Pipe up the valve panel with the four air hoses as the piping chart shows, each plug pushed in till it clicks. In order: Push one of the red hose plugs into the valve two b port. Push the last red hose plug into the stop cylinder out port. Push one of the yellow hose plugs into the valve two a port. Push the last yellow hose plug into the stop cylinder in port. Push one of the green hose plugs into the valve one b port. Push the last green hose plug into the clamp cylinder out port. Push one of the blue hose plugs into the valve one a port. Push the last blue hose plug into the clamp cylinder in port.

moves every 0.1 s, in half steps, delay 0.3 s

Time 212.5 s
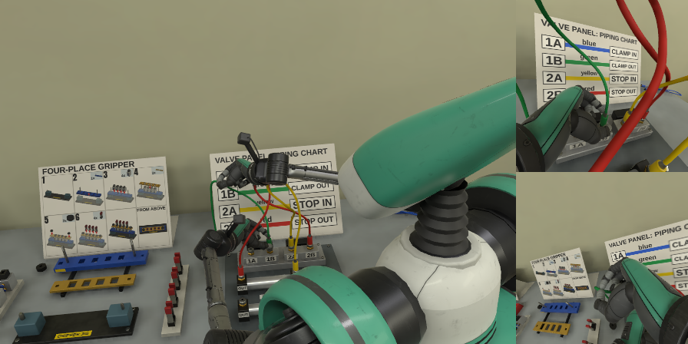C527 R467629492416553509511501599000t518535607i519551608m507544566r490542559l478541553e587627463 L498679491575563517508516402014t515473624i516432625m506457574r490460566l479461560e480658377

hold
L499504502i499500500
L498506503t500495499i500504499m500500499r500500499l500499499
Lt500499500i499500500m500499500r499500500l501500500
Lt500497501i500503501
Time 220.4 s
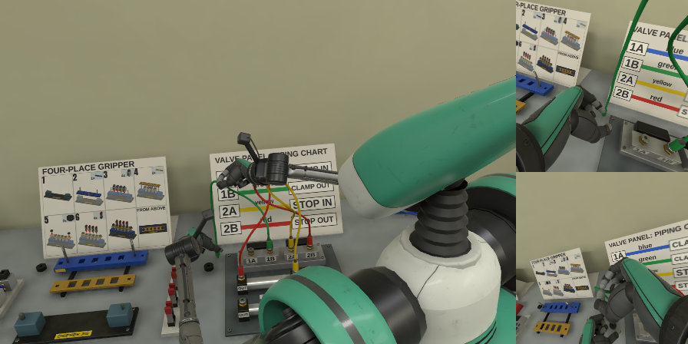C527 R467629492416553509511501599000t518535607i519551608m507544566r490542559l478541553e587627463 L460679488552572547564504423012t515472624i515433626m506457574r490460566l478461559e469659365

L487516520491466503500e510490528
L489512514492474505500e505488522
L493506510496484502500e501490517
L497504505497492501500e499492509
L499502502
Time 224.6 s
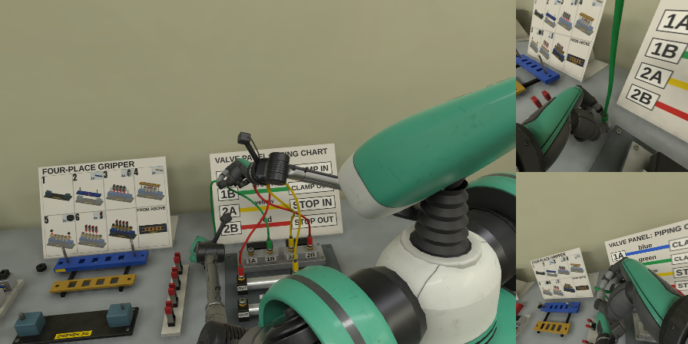C527 R467629492416554509511501599000t518536607i519551608m507544566r490542559l478541553e585632461 L457696503533576556583506444003t515467624i516442626m506456565r490459557l478459552e477655378

Rt500508495i501492495e476544463
Rt501509495i502492495m500500498r500501499
Rl500501499
Rt499506497i498495497m500500499
Rt500505497i501496497m500500501l501500501
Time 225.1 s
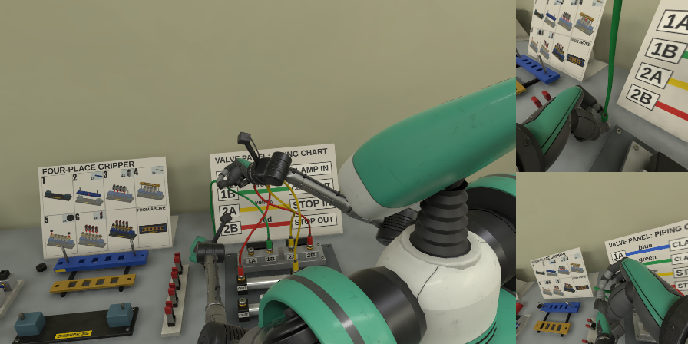C527 R467629492416554509511501599000t519535607i522551608m507545564r490543557l478541551e578647451 L457696503533576556583506444003t515467624i516441626m506455564r490458557l478458552e477656378

Rm500500502r500499501
Rt500504498i501497498
Rt499498500i499505499m500499505r500498504l501498502
Rt499491501i498515500m500498508l501498506
Rt499489501i497518500m499499508r500498507l500499504
Rt499490500l500499503
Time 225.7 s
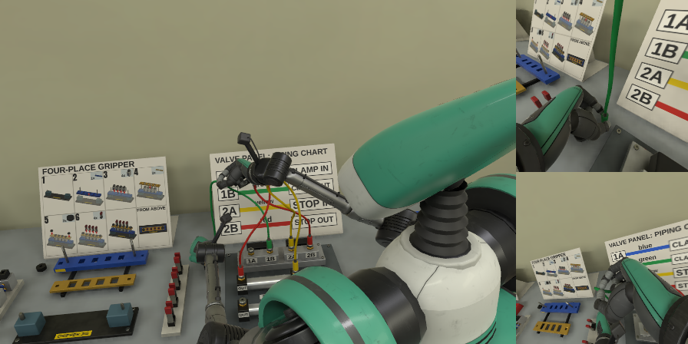C527 R467629492416553509511501599000t518535607i520551608m507545565r490542557l479541552e578647451 L457696503533576556583506444003t515466624i516441626m506455564r490458557l478458552e477656378

Rt500494500m500501503r500499505l500500502
Rt500498499r500500502
Rl500500502 Li501509497r500499499
hold
hold
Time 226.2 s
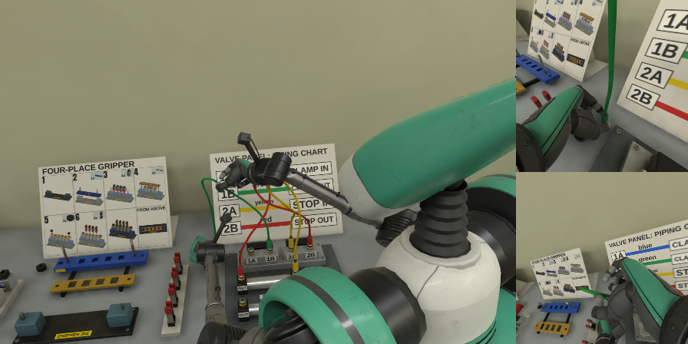C527 R467629492416553509511501599018t517524607i517570608m506543574r490540565l479539557e578647451 L457696503533576556583506444003t515466624i516441626m506455564r490458557l478458552e477656378

R503496499
R511490498
R523478498e517490514 L501496498
R537462502501498498500 L501488498
R548450514501494496500 L503476492500502500500
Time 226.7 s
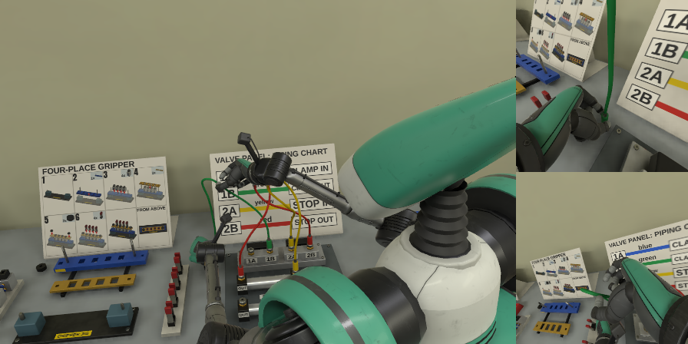C527 R467629492416553509511501599018t517523607i517570608m507544575r490540566l479539559e578647451 L457696503533576556583506444003t515467624i516442626m506455564r490458556l478458551e477656378

R556446532501486491500 L506464480500506500500
R564450544502480487500 L512458460498510499500
R575458549502476482500 L522458438498516499500t502491497i502509497
R584472540503472481500e564468530 L528462420498522499500t502489496i502511496e454514420
R592486520503472481500 L529464407496526499500t502487496i502513496
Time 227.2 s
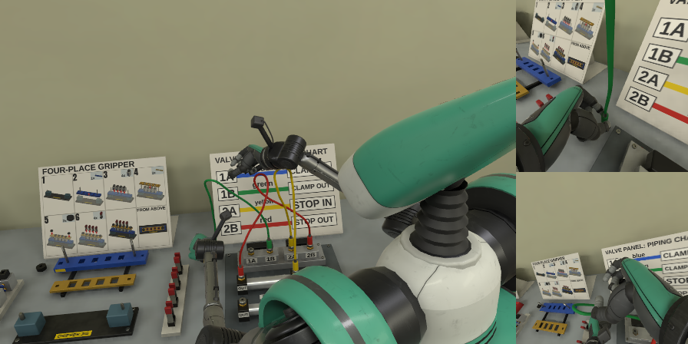C527 R479618496418557504505500600018t517523607i517570608m507544575r490540566l479539559e587641457 L458690500534576555581506442003t515467624i516442626m506455564r490458556l478458551e474658373

R600496501501474479500 L530466403496526499500t502485496i502514495m500500499
R606506488500476481500 L530470403497528498500t502484495i503516494
R610510481501478484500 L530472403497528498500t502483494i503517493
R609514475500484488500 L530472403496528499500
R607516474501488491500 L530474403494528498500l500500499
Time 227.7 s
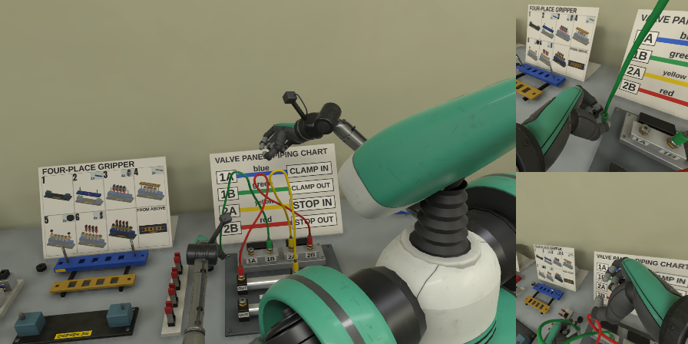C527 R500614501429569489483499599018t517523607i517570608m507544575r490540566l479539559e601636462 L464681480542578547570504429003t516466624i516442626m506455563r490458556l478458551e465660355

R611516477 L529474404495526497500
R611514477499496497500 L530478410497526498500
R611514477 L531486423497524498500
R608512473 L527500444497518498500
R606510469 L523514468498512499500
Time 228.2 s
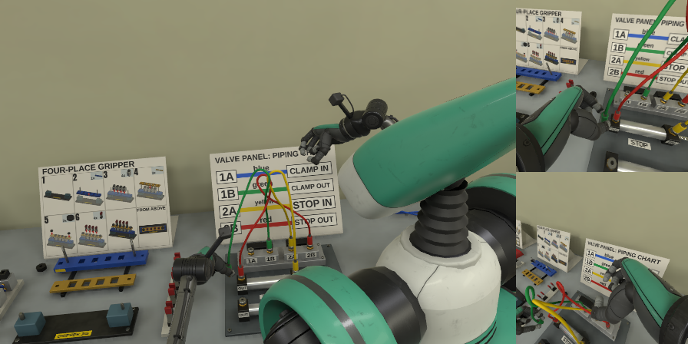C527 R532618495438576482471499596018t517523607i517570608m507544575r490540566l479539559e632639455 L473674452553579532551501414002t516466624i516442626m506455563r490458556l478458551e455654330

R600508467 L519518486t502486496i503515495
R589506470 L511516498t501491498i501510497r499499500
R573504476 L506512502498502499500t501493498i501508497
R551502483 Ll501500501
R530500491 Lm500500501
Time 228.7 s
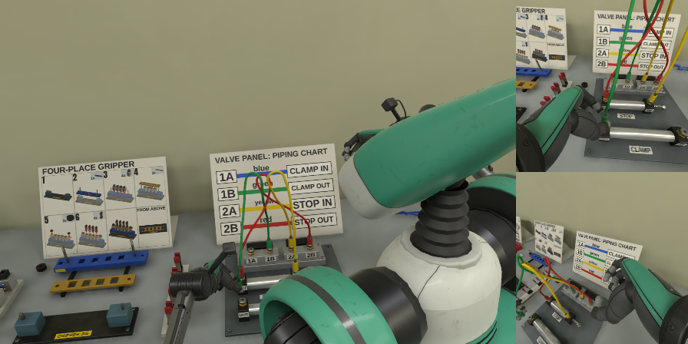C527 R557620487438576481470499595018t517523607i517570608m507544575r490540566l479539559e649642441 L479675441556579525540500409002t516466624i516442626m506455563r490458556l478458551e454652323

R512500496
hold
R502500501498500499500
hold
hold
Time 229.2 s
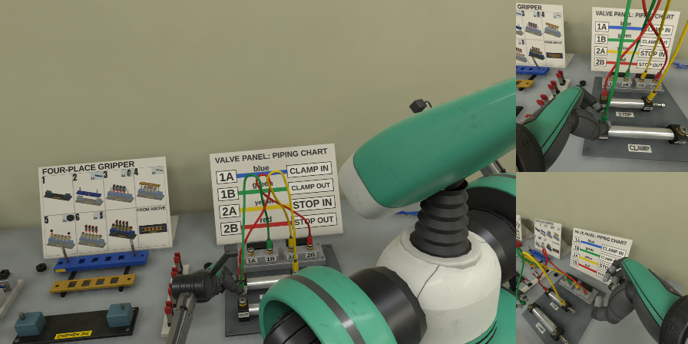C527 R569620483438576481470500595018t517523607i517570608m507544575r490540566l479539559e650649434 L480677441557579524540499408003t516466624i516441625m506455563r489457556l478458551e455652323

hold
hold
hold
L498504499507500497500
L497508501516500494500
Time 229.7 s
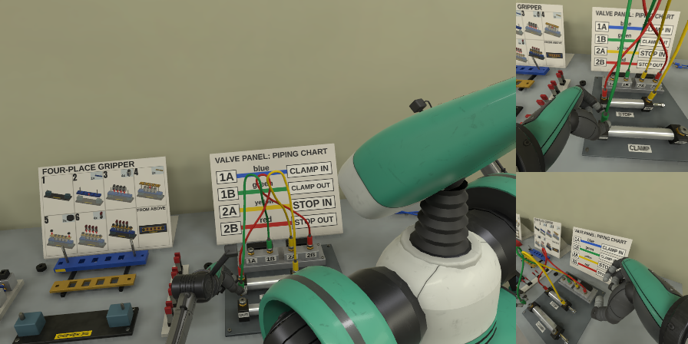C527 R569620483438576480470500595018t517523607i517570608m507544575r490540566l479539559e651648434 L480677441557579524540499408003t516466624i516441625m506455563r489457556l478458551e455652323

L497510501520498491500
L497512501517498492500
L498512499510500495500
L500510500
L499506502
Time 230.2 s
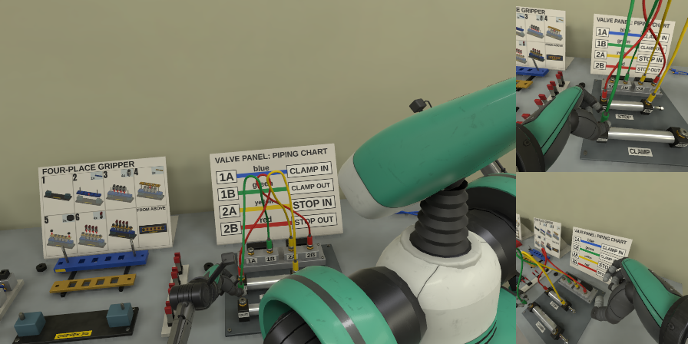C527 R569620483438576480470500595018t517523607i517570608m507544575r490540566l479539559e651648434 L480678442560574531540506409003t516466624i516441625m506455563r489457556l478458551e456653320

R500500500
hold
hold
hold
hold
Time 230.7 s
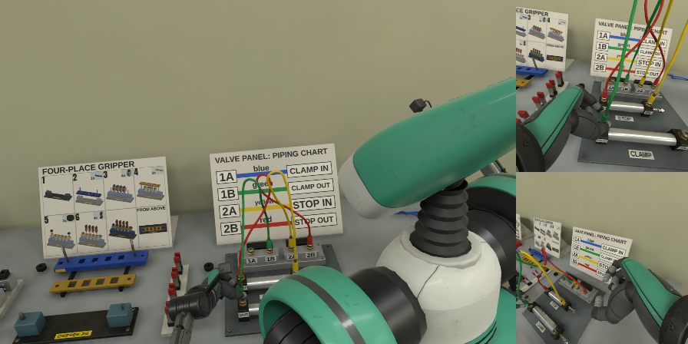C527 R569620483438576480470500595018t517523607i517570608m507544575r490540566l479539559e650648434 L479680442561571534540509409003t516466624i516442625m506455563r489457556l478458551e457654318

hold
hold
hold
L501500498503500492500
L503502499505500484500
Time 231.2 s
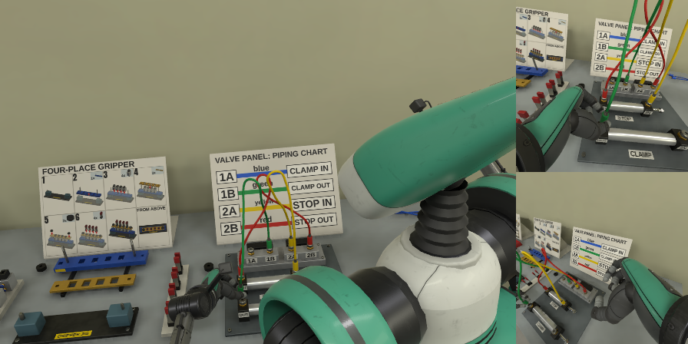C527 R569620483438576480470500595018t517523607i517570608m507544575r490540566l479539559e650648434 L479680442561571534540509409003t516466624i516442625m506455563r489457556l478458551e457654318

L503502499504500486500
L501502498
L500504500
L500508500
L500510500
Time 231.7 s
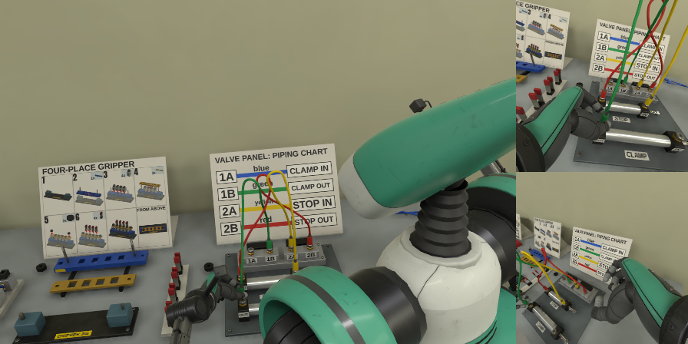C527 R569620483438576480470500595018t517523607i517570608m507544575r490540566l479539559e650648434 L480680442567565536541508409003t516466624i516442625m506455563r489457556l478458551e458654317

L500510500
hold
hold
Lt499492497i501509497
Lt499490497i501511497
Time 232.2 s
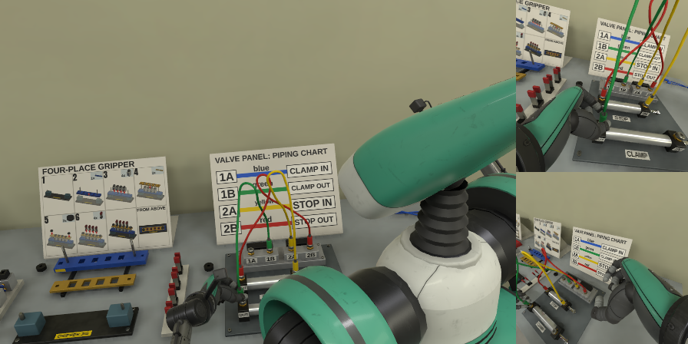C527 R569620483438576480470500595018t517523607i517570608m507544575r490540566l479539559e650648434 L480682442567565536541508409001t517465624i516442625m506455563r489457556l478458551e459655318

Lt499489496i502512496m500500499
Lt499489497
Lt500488496i502512495
Lt500487496i502514495
Lt500486495i502514494
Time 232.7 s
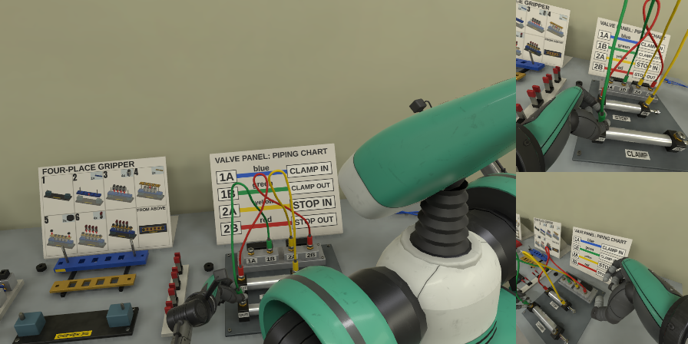C527 R569620483438576480470500595018t517523607i517570608m507544575r490540566l479539559e650648434 L480682442567565536541508409000t516464623i516444625m506455563r489457556l478458551e459655318

L500500500i501510496
L501502498t500492497i501509496
L500504500t499497499i500504499l500500499
L500506500t500496499i501505498
Lt500493498i501508497
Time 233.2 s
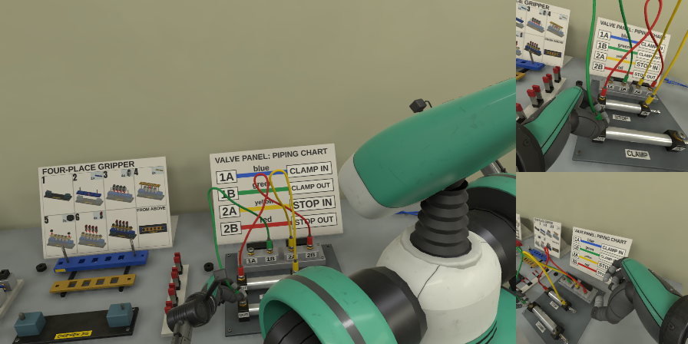C527 R569620483438576480470500595018t517523607i517570608m507544575r490540566l479539559e650648434 L480682442567565536541508409000t517459622i517449623m506455562r489457556l478458551e459655317

Lt500491497i502509496
Lt500490496i502509496
Li502510496
hold
hold
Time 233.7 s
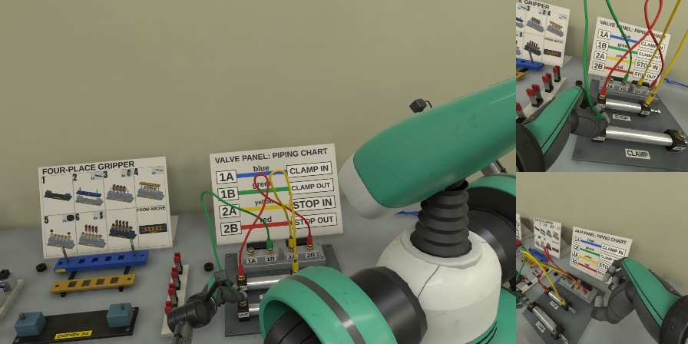C527 R569620483438576480470500595018t517523607i517570608m507544575r490540566l479539559e650648434 L480683442567565536541508409000t517458622i518450623m506455562r489457556l478458550e459655318

hold
Lt499494498i500507497m500500502r500501501l500501501
Lt498505500i499495500m500501507r501502506l501502505
L498500499t498513502i498485502m500500507l501501506
Lt498514502i498483502m500501505r500501504l501501507
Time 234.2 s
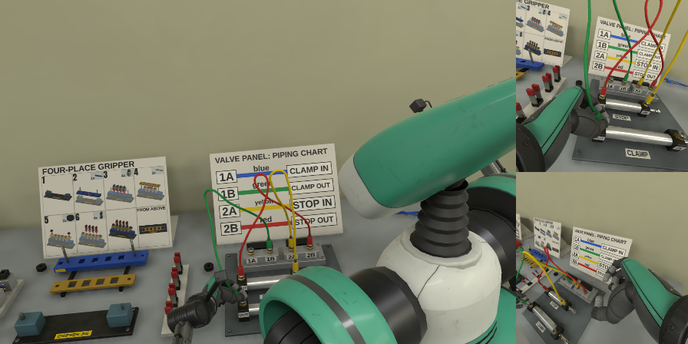C527 R569620483438576480470500595018t517523607i517570608m507544575r490540566l479539559e650648434 L480683442567565536541508409000t517459623i519449624m506455562r489457556l478458550e459655318

Li497485501m500500506r500500502
Lm500501504r500500502l500501503
Lt500501500i499499500m500500502r500500502
Li500503500m500500501r500500502
L498494499r500500502
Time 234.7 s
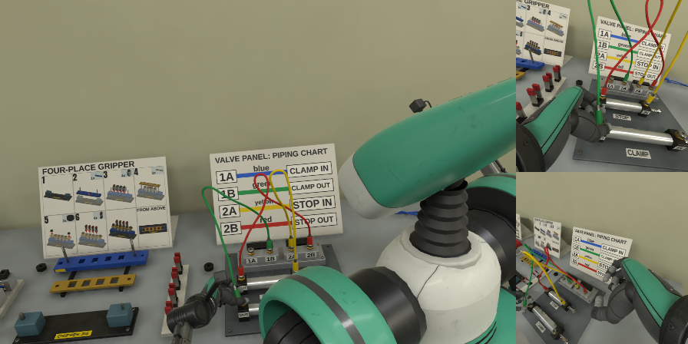C527 R569620483438576480470500595018t517523607i517570608m507544575r490540566l479539559e650648434 L480683442567565536541508409014t515473625i516431626m506457572r490459563l479460559e459655317

L497488498
L495484497i500502500r500501501
L495484497
L497490498
L498496499
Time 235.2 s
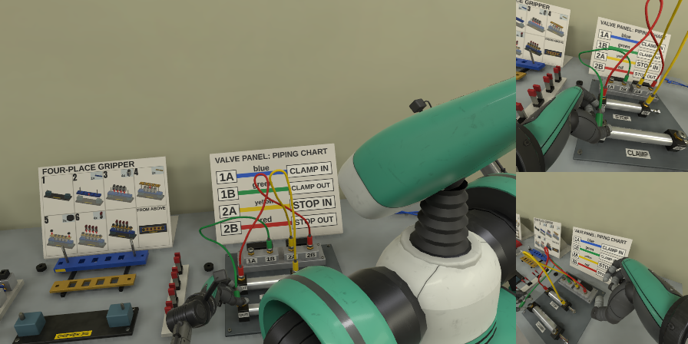C527 R569620483438576480470500595018t517523607i517570608m507544575r490540566l479539559e650648434 L480682441567565536541508409014t515474625i515432626m506457574r490459565l478461560e458654317

hold
hold
hold
hold
Li499500499
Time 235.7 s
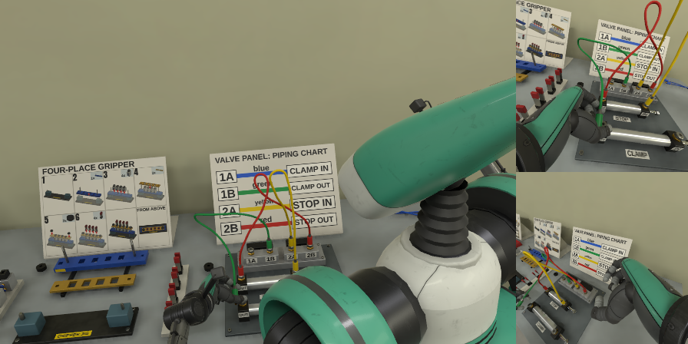C527 R569620483438576480470500595018t517523607i517570608m507544575r490540566l479539559e650648434 L479680441567565536541508409014t515474625i515433626m506457574r490460566l478461560e458654317

hold
hold
hold
hold
Li500500501
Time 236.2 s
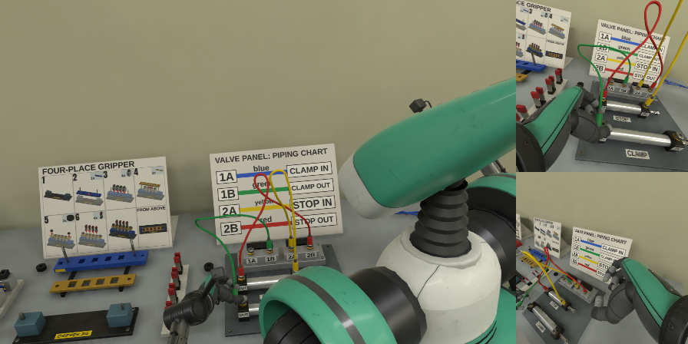C527 R569620483438576480470500595018t517523607i517570608m507544575r490540566l479539559e650648434 L479680441567565536541508409014t515474625i515433625m506457574r490460566l478461560e458654317

hold
hold
hold
R481488504498506499500t500503500i500497500
R460478510494512498500t501505500i501495500
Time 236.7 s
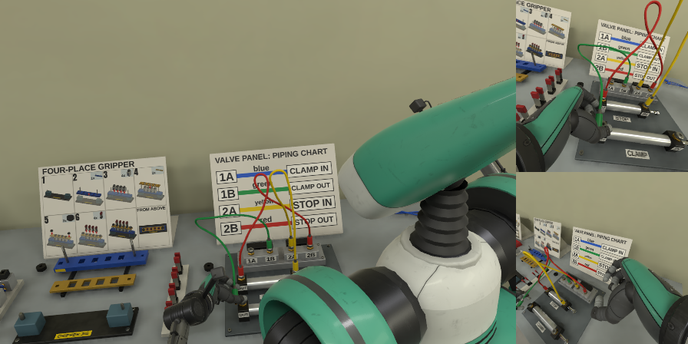C527 R569620483438576480470500595018t517523607i517570608m507544575r490540566l479539559e650648434 L479680441567565536541508409014t515474625i515432626m506457574r490460566l478461560e458654317

R439472513491516496500i501495500 Li500501499
R427474512489518498500t500503500e504408555
R426476511489520498500e486416558 Le496494499
R428480508489522498500t499499499i500498499m500500499e454450560
R428480504489522498500t500498500i499500500
